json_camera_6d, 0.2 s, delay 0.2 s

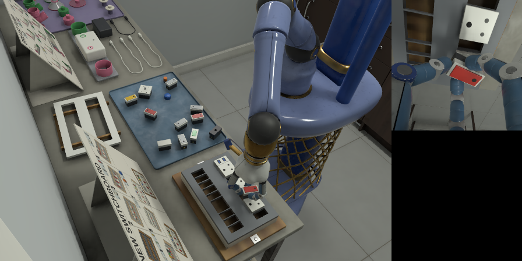R 138 163 963, -5 67 74, 98 -11 16, 20, tips 0 -15 146, 17 11 146, -16 10 146. Base. Camera 927, 5 -67 -74
{"arm": {"position": [0.138, 0.163, 0.963], "rotation": [-0.194, -0.736, 0.649, 0.980, -0.115, 0.163], "gripper": 0.020, "thumb": [0.000, -0.015, 0.146], "index": [0.017, 0.011, 0.146], "middle": [-0.016, 0.010, 0.146]}, "base": [0.000, 0.000, 0.000]}

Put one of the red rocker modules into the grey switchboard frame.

{"arm": {"position": [0.171, 0.195, 0.947], "rotation": [-0.432, -0.684, 0.589, 0.901, -0.291, 0.322], "gripper": 0.006, "thumb": [0.000, -0.012, 0.144], "index": [0.005, 0.007, 0.141], "middle": [-0.005, 0.006, 0.141]}, "base": [0.000, 0.000, 0.000]}
